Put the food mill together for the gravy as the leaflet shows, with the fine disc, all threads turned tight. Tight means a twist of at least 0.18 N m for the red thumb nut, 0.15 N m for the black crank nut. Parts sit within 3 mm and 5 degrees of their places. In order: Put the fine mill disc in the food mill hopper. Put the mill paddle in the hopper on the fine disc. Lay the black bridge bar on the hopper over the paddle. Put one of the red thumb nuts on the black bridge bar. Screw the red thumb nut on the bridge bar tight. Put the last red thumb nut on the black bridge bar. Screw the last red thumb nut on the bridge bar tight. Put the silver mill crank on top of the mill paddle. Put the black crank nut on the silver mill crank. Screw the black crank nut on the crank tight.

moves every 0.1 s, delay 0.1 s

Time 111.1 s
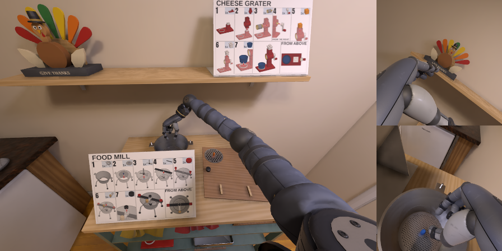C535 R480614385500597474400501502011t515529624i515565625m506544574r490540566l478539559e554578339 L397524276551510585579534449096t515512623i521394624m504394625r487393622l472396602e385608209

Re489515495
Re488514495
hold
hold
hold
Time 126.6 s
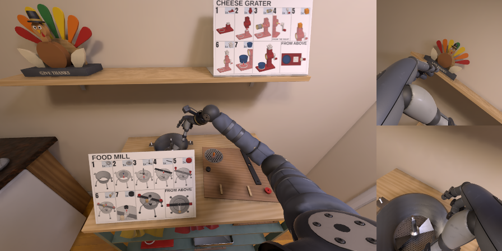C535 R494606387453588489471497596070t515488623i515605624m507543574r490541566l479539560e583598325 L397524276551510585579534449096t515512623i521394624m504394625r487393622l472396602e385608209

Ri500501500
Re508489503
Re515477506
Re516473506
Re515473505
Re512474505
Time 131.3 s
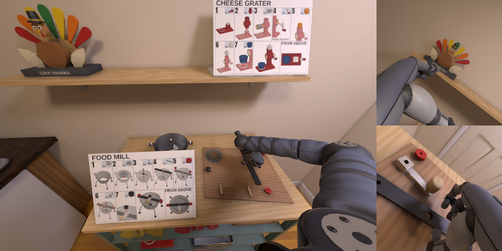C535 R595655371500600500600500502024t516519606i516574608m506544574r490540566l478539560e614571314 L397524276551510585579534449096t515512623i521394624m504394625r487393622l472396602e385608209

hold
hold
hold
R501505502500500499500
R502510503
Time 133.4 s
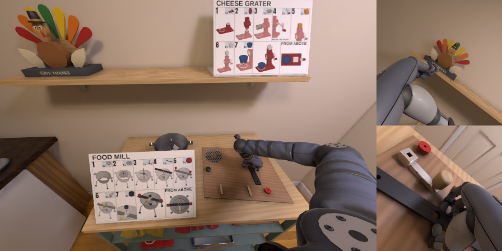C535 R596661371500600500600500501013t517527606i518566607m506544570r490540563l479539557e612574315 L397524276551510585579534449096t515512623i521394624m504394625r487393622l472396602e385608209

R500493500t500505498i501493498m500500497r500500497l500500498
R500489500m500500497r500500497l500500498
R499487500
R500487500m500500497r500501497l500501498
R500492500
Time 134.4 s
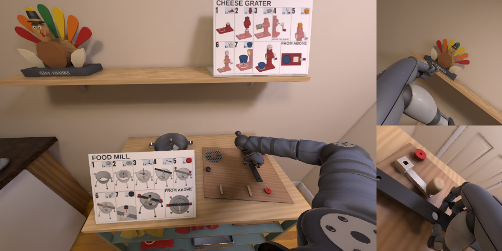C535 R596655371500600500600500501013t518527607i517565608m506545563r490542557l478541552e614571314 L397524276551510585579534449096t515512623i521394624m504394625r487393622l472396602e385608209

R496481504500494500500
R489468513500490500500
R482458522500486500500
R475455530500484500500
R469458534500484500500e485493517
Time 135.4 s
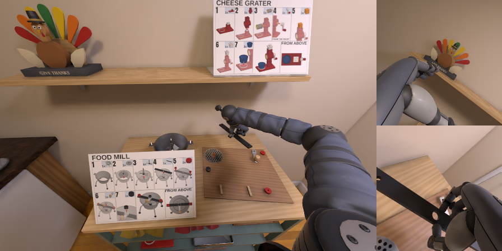C535 R570620397500600500587500548013t518527607i517565608m506545563r490542556l478542551e604564324 L397524276551510585579534449096t515512623i521394624m504394625r487393622l472396602e385608209

R445480523500479501500
R442487517500478501500
R440492512501478501500
R438497506501479501500e471499513
R438498499501479502500e475498510
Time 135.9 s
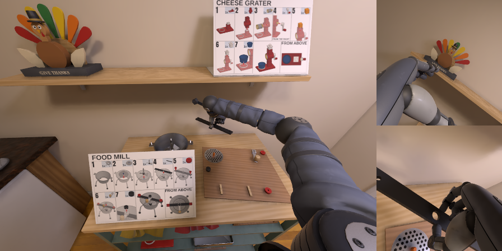C535 R540612407499600500562501578013t518527607i517565608m506545563r490542556l478542551e588563334 L397524276551510585579534449096t515512623i521394624m504394625r487393622l472396602e385608209

R438499492501478502500e476500509
R439499485501479501500e478501507
R442499478501480501500e479503506
R444499473501480501500e483502504
R447500468501481501500e483500504
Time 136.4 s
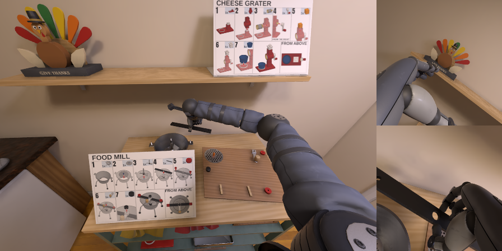C535 R507612400498600500527500596013t518527607i517565608m506545563r490542556l478542551e575564339 L397524276551510585579534449096t515512623i521394624m504394625r487393622l472396602e385608209

R451499465500482501500
R459500469500483501500
R468501475500485501500
R480502484500489501500
R491502493500493501500
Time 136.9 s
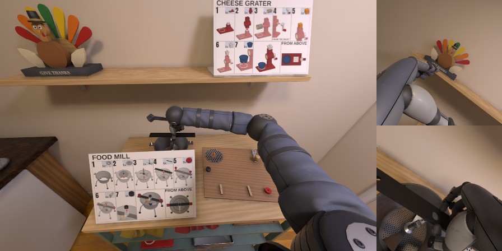C535 R484612385497600500496500600013t518527607i517565608m506545563r490542556l478542551e566564341 L397524276551510585579534449096t515512623i521394624m504394625r487393622l472396602e385608209

R498501498500496501500
hold
hold
R500500500
R500501500
R500504500502500500500
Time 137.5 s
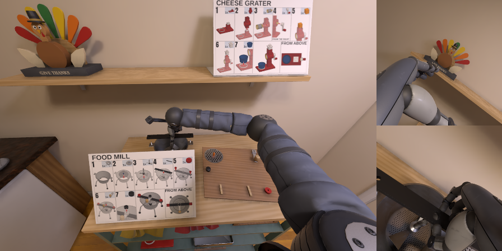C535 R483612384496600500491500600013t518527607i517565608m506545563r490542556l478542551e566565341 L397524276551510585579534449096t515512623i521394624m504394625r487393622l472396602e385608209

R501507500503500500500
R501509500
R500510500t499505498r500501500
R500510500
R500510499e499501500
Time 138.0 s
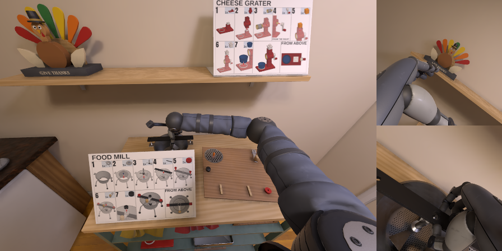C535 R483617384496600503491497600013t517527607i517565608m506545563r490543556l478542551e567567340 L397524276551510585579534449096t515512623i521394624m504394625r487393622l472396602e385608209

R500511499
R500510500
R500511500
R501512500
R501515500
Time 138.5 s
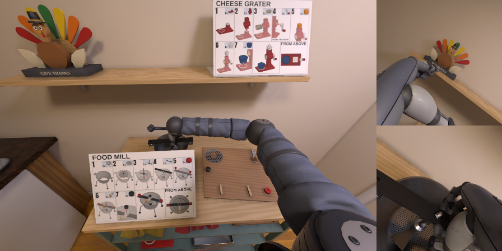C535 R482621385495600503491496600012t517528606i518565607m506545563r490543556l478542551e566569341 L397524276551510585579534449096t515512623i521394624m504394625r487393622l472396602e385608209

R501516500
R501513500
R500504501t501504499i500496499
Rt501504499i500497500
Rt501504499
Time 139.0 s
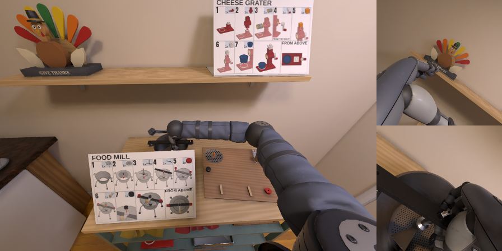C535 R483626384496600503491497600006t517531605i518559606m506545563r490543556l478542551e566571340 L397524276551510585579534448096t515512623i521394624m504394625r487393622l472396602e385608208

Rt501505499i501495499
Ri501494498
Rt501505499i501494498
R500500501t501505498i501495498
R500502501t500503499i500498499m500500501l500499501
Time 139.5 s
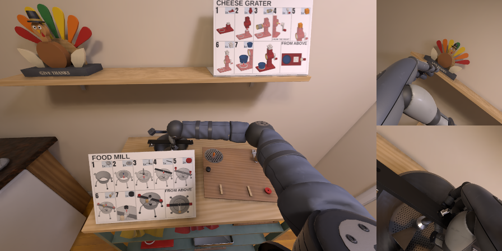C535 R483626384496600503491497600001t517534606i519556606m506545563r490543556l478542551e566571340 L397524276551510585579534449096t515512623i521394624m504394625r487393622l472396602e385608209

R500504501t500496501i499507501m500500502r500500503l501498502
R500504501t498488501i498516501m500499506r500496506l501499505
R500503500t499486502i498518501m500499510r500496507l501498505
Rt499489501i498513500m500499510r500498507
R500504499t500493500i499506500m500500509l500500502
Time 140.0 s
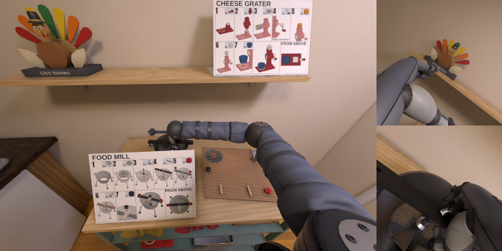C535 R483626385496600503491496600020t516523607i517572608m507543568r490539562l479540556e566572340 L397524276551510585579534449096t515512623i521394624m504394625r487393622l472396602e385608209

R500506499m499501509r500500502l500500502
R500506498m499501507r500500501
R501506498498500498500m499501507l500500502
R500506498497500496500m500502507
R500504498497501496500l500500501
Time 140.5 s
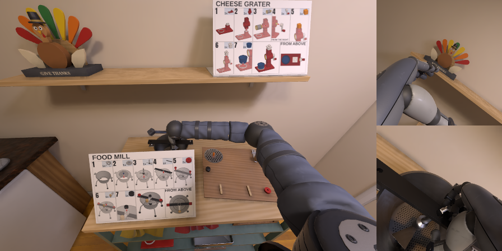C535 R483625384497600503491497600026t516518607i516575608m506543573r490540566l478540559e566571341 L397524276551510585579534449096t515512623i521394624m504394625r487393622l472396602e385608209

R500501499m500502506
R500498500m500501505
R500496501
R500496500
R501497500m500500498
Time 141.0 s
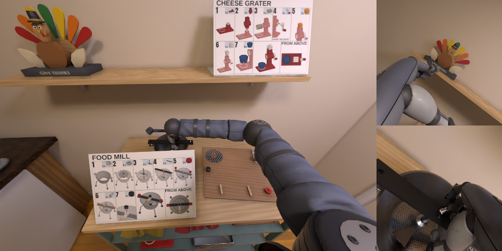C535 R483624383500600501492499600027t516518607i516575608m506544580r490540566l478540559e564570340 L397524276551510585579534449096t515512623i521394624m504394625r487393622l472396602e385608209

Rm500499495
R500499500
hold
Rt500501500i500499500m500500499
R500500502499500500500t500504499i500496499m500500498r500501499l501500499
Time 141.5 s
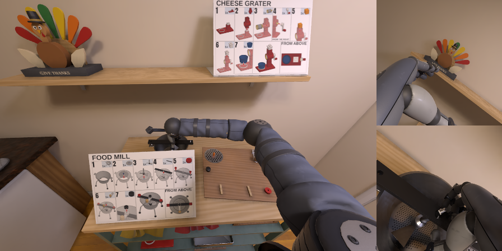C535 R483623383500600501492499600026t516518607i516575608m506543575r490540566l478540559e564570340 L397524276551510585579534449096t515512623i521394624m504394625r487393622l472396602e385608209

Rt501505500i501495500m500500499r500501500l501500500
Ri501495500
Rt500502500i500496500m500500501r500500501
Rt500501500i500495500
Rt500502500i500495500
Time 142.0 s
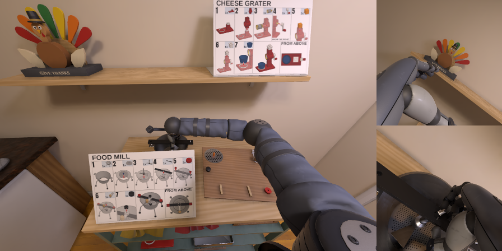C535 R483623384500600500492500600018t517523606i517569607m506543574r490540566l479540559e564570340 L397524276551510585579534449096t515512623i521394624m504394625r487393622l472396602e385608209

Rt500503500i500495500
Rt500504500i500495500
Rt500501500i500499500
Rt500502499i500497499m500500499r500500499
Rt501505498i501495497m500500497r500500497l500500498
Rt501507497i502492496
Rm500500497r500500497l500500497
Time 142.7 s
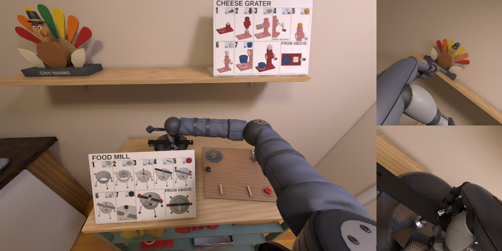C535 R483623384500600500492500600013t517526606i517565608m506543573r490540565l479540559e564570340 L397524276551510585579534449096t515512623i521394624m504394625r487393622l472396602e385608209

R500499501t500507498i501491497m500500497r500500497
Rm500500497l501500498
R500500501m500500497r500500497l501501498
R500501501m500500497r500500497l500501498
R500502500
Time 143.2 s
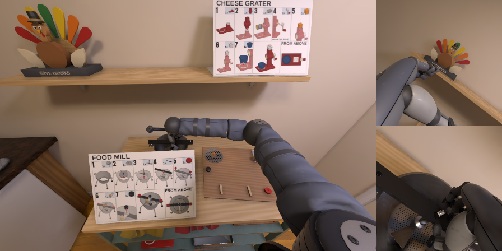C535 R483623384500600500492500600012t517527607i517565608m506544568r491540561l479540555e564570340 L397524276551510585579534449096t515512623i521394624m504394625r487393622l472396602e385608209

R500502500m500500497r500501497l500500498
R500502499
Rm500500497l500501498
hold
Rm500501498r499501499l500501499
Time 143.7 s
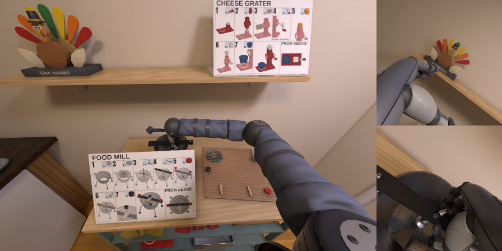C535 R483624384500600500492500600012t517527607i517565608m506544564r491541557l479541552e564570340 L397524276551510585579534449096t515512623i521394624m504394625r487393622l472396602e385608209

hold
R500500500
R500502500m500501500r500501499l500500499
R500503500
R501503500
R500502500
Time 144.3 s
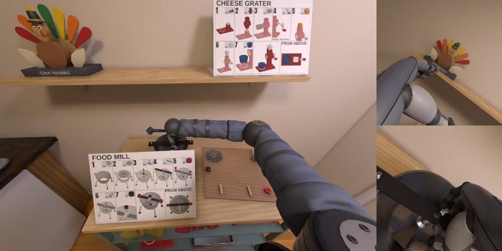C535 R483625384500600500492500600013t517527607i517565608m506545563r490542556l478542551e564571340 L397524276551510585579534449096t515512623i521394624m504394625r487393622l472396602e385608209

R500501500
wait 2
Rt500503498i501495498
Rt500499500i500499500
Rt500498500i500501500
Rt500497501i500502500
Rt500496501i500504500
Rt499493500i499509499m500499503r500499502l500499501
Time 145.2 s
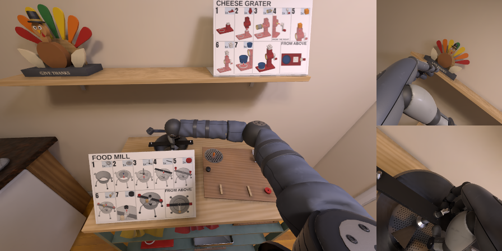C535 R483626384500600500492500600016t517525607i517567608m506545563r490542556l478542551e564571340 L397524276551510585579534449096t515512623i521394624m504394625r487393622l472396602e385608209

Rt499493500i499509499m500499506r500498506l501498505
Rt499496499i499506500r500499505l500499504
Rm500500506r500499503l501498504
Rm500500506r500500502l500499504
R500495500i500499500m500499505r500500502l501499504e500494501
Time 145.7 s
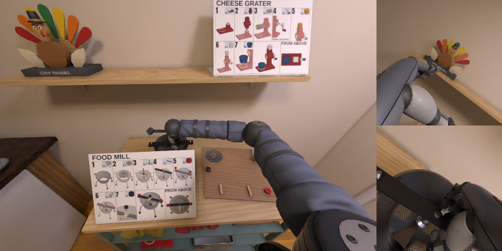C535 R483626384500600500492500600027t516518607i516576608m506544570r490541561l478539555e564571340 L397524276551510585579534449096t515512623i521394624m504394625r487393622l472396602e385608209

R500485500r500500502l500501503
R500473500r500500502l501500502
R501463500r500500502l500500501
R501464500r500500502
R500474500r500500502
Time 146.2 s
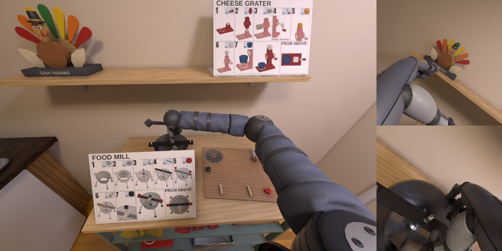C535 R483613384500600500492500600026t516518607i516575608m506543574r490541564l479539560e564566341 L397524276551510585579534449096t515512623i521394624m504394625r487393622l472396602e385608209

R500486500
R500494500
hold
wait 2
Rt501499503i500504505m500500504
Rt502491513i501513514m499502521
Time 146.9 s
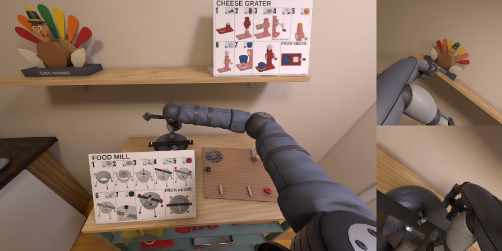C535 R483608384500600500492500600026t516518607i516575608m506543574r490541566l478539560e564563341 L397524276551510585579534449096t515512623i521394624m504394625r487393622l472396602e385608209

Rt502481517i503523516m498522542
Rt497475512i505524510m500555545
Rt498480505i506516503m501554530
Rt499488500i505507500m502542510
Rt500495500m501519500
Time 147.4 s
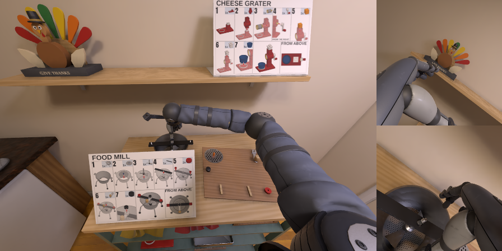C535 R483608384500600500492500600093t516491624i522605624m506594626r490541566l478539560e564563341 L397524276551510585579534449096t515512623i521394624m504394625r487393622l472396602e385608209

Rt499498499
hold
Rt499505501i500493501m500496500
R504499503502503500500t500514502i500485501m500488500
R510498508505507501500t500515502i500486501m500488500e504495500
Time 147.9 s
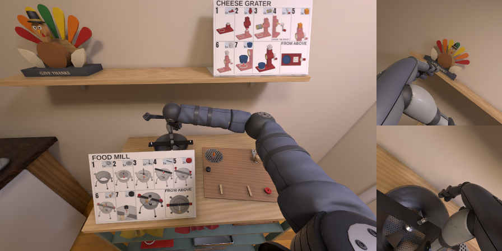C535 R483608384500600500493500600096t515490623i523601625m506604625r490541566l478539560e564563341 L397524276551510585579534449096t515512623i521394624m504394625r487393622l472396602e385608209

R522498517511510503500i500489500m500488500
R534498527517512505500t500505500i500489500m500488500
R544500533521512507500i500489500m500488500
R549501535523512508500t500501498i500490500m500488500
R552502534521512508500t500507499i500495500m500495500e536509487
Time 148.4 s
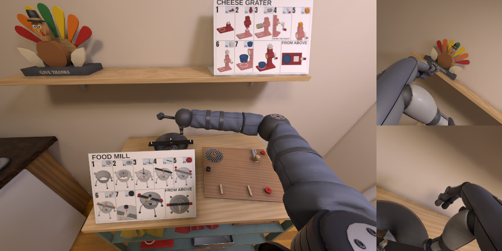C535 R499606398494596528513473595063t515504625i523581626m506584625r490541566l478539560e575563339 L397523276551510585579534449096t515512623i521394624m504394625r487393622l472396602e384607209

R553501531519511508500t500510500i500497500m500495500e533507486
R554501527517511507500t500511500e531508485
R557502523514512506500t500501500i500497500m500496500e529505485
R559501520510512504500t500501500i500499500m500499500
R561501516507512503500t500502500i500499500m500498500
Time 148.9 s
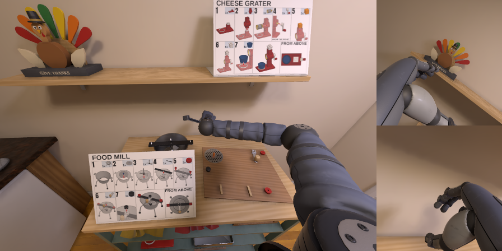C535 R529607414492581558538449577047t515514625i523576626m506577625r490541566l478539560e593568331 L397524276551510585579534449096t515512623i521394624m504394625r487393622l472396602e385608209

R561500511504512502500t500509499i500497499m500497499r500500498l501500498
R562500507502512502500t500501500i500501500m500500499r500499500l501500500
R562502503500512502500t500501500m500502500r500500501e523493483
R562506499497512502500t500498500l500500501
R561509495494511502500
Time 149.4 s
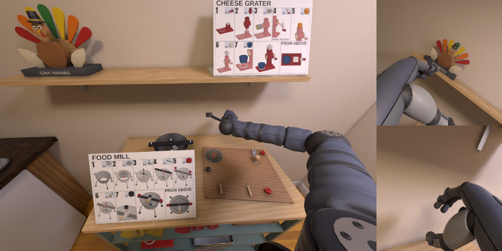C535 R559608419501578562554447565043t515517624i523576625m506576625r490540566l479539559e607568322 L397524276551510585579534449096t515512623i521394624m504394625r487393622l472396602e385608209

R560513491491511503500
R558516487488511504500
R556519484486510505500
R554522481484510506500
R551526478482510506500
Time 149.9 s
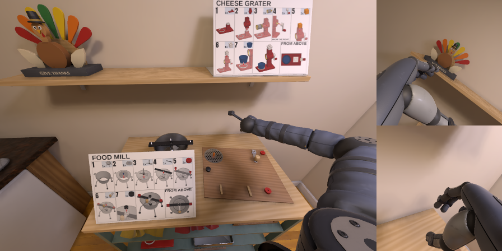C535 R595617411507590544571465561045t515517624i523576626m506577625r490541566l479539560e617564311 L397524276551510585579534449096t515512623i521394624m504394625r487393622l472396602e385608209

R548529476480510506500
R546532476480509506500
R542538479481509505500
R536542483484508503500
R526542489489507502500e492507510
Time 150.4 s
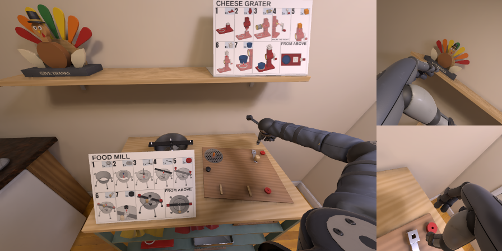C535 R619635398501600509584494554045t515517624i523577626m506577625r490541566l479539560e621563306 L397524276551510585579534449096t515512623i521394624m504394625r487393622l472396602e385608209

R518537494493505501500e490506513
R509526498497503500500e492506509
R504516500499502500500e494507507
R501507500e497504503
hold
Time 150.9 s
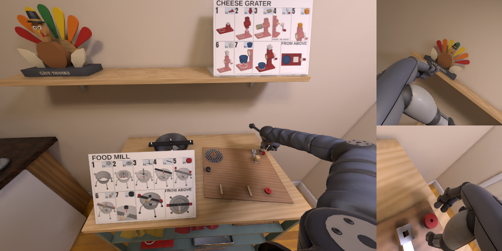C535 R626650395500600500588500548045t515517624i523577626m506577625r490541566l479539560e618567311 L397524276551510585579534449096t515512623i521394624m504394625r487393622l472396602e385608209

R500500499
hold
R500501500
R501505501
R501510502500500499500
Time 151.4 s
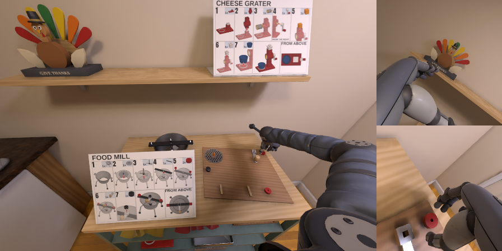C535 R626651395500600500588500548045t515517624i523577626m506577625r490541566l479539560e617567311 L397524276551510585579534449096t515512623i521394624m504394625r487393622l472396602e385608209

R501512502
R500510501t500505500i500495500m500496500
R500506500m500495500
Rt500505500i500494500m500495500
Rt500504500i500494500m500495500
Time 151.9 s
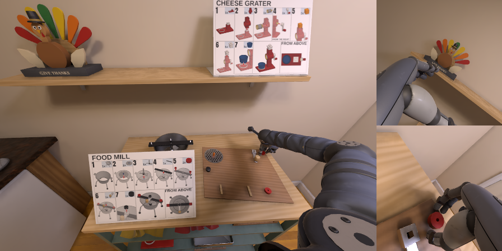C535 R627656396501600500588500548037t515521624i523572626m506573625r490541566l479539560e615570313 L397524276551510585579534449096t515512623i521394624m504394625r487393622l472396602e385608209

Rt500504500i500494500m500495500
Ri500494500m500495500
Rt500504500i500494500m500495500
Rt500504500i500494500m500495500
Rt500499500i500499500m500495500
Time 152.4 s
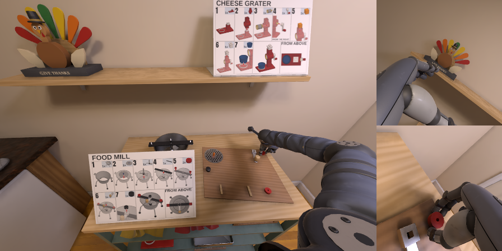C535 R627656396501600500588499548025t515525624i524564626m506566625r490541566l479539560e615570313 L397524276551510585579534449096t515512623i521394624m504394625r487393622l472396602e385608209

Rt500499500m500495500
Ri500500499m500495500
Rt500508499i500495499m500499499r500500499
Rt501513497i499493498m500499498r500500497l500500498
Rt500510498i499495499m500500499l501500497
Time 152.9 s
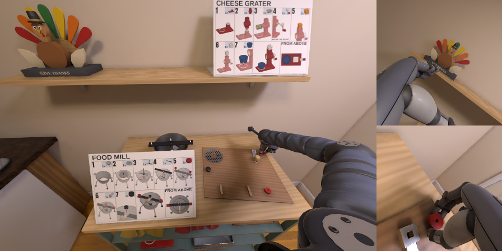C535 R627656396501600500588499548023t515524625i524563626m506562625r490541566l479539560e615570313 L397524276551510585579534449096t515512623i521394624m504394625r487393622l472396602e385608209

R500499500t501509498i499495499m500498499r500500497
R500496500t501509498i499493498m500496499r500500497l501501497
R500492500t501510498
R500488500r500500497l500500498
R500486499r500500497l500500498
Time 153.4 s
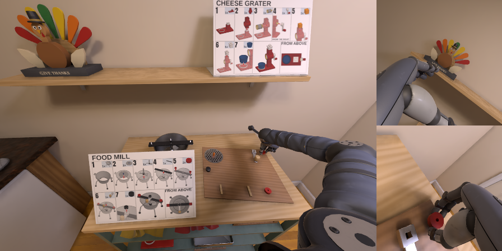C535 R626653396501600500587500548022t515526624i524563626m506563625r490540561l479540555e616569312 L397524276551510585579534449096t515512623i521394624m504394625r487393622l472396602e385608209

R501490499t502511498i499493498l500500498
Rr500501497l500501498
Ri499492498m500496498l500501498
Rt501512497
R499499500r499501499l500501499
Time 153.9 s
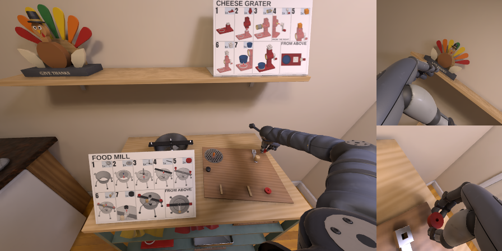C535 R627650396501600500588499548022t515526625i524563626m506562625r491541557l479540552e617568311 L397524276551510585579534449096t515512623i521394624m504394625r487393622l472396602e385608209

R499494500500496500500r499501499l500501499
R498488500501491500500t502512497
R493482499504484499500t502513497r500501499
R488479497506478497500
R483480496508475496500i498491497m500495498
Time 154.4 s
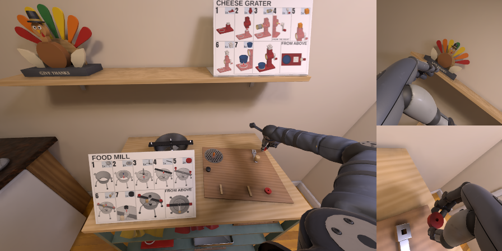C535 R625646396501600502580498560021t515526624i524563626m506562625r490542556l478542551e621565307 L397524276551510585579534449096t515512623i521394624m504394625r487393622l472396602e385608209

R479483496510474495500
R475487496512475493500t502514497
R473491496512476492500
R472493495512476491500
R472493495511476490500
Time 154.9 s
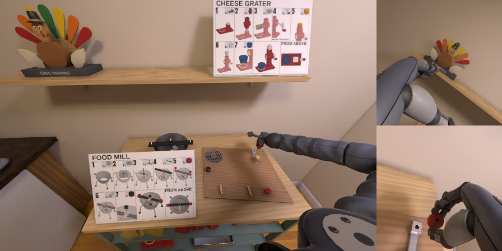C535 R612637395508596525539473588021t515526625i524562626m507562625r490543556l478542551e628560296 L397524276551510585579534449096t515512623i521394624m504394625r487393622l472396602e385608209

R470493496510476489500
R469492496510476488500
R467492496508476488500
R467492496507476488500
R466491496506475487500
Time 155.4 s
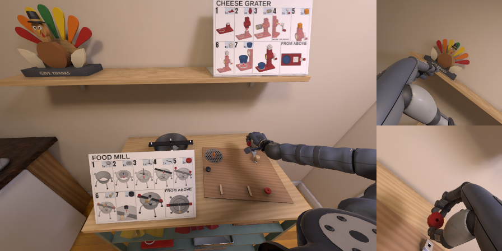C535 R597633393512589545495456590021t515526625i524562626m507562625r490543556l478542551e629558292 L397524276551510585579534449096t515512623i521394624m504394625r487393622l472396602e385608209

R465491496504475486500
R464490497503475487500
R463489497502475487500
R463489497501476488500
R464490497500477489500
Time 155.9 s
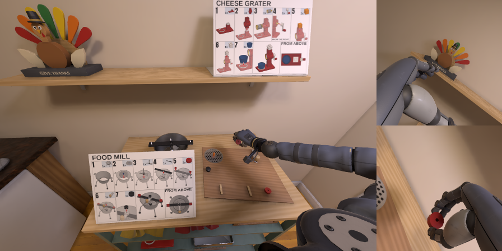C535 R576627391509582557441459569021t515526625i524562626m507562625r490543556l478542551e629558293 L397524276551510585579534449096t515512623i521394624m504394625r487393622l472396602e385608209

R470492497499481491500
R477493498499485493500
R482494499500488494500t503514496m499496499
R483494499500488494500
R482494499499488494500
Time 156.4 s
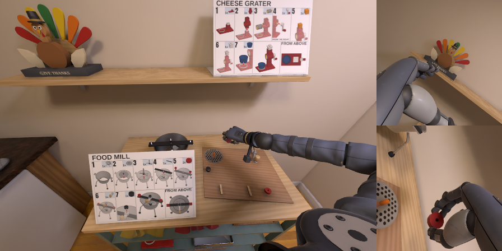C535 R563623390504582558419469550021t515526625i524563626m506562625r490543556l478542551e628559296 L397524276551510585579534449096t515512623i521394624m504394625r487393622l472396602e385608209

R482495499498488494500
R482495498498488494500
R481495498498488494500
R479494498497486493500
R472492498496481491500
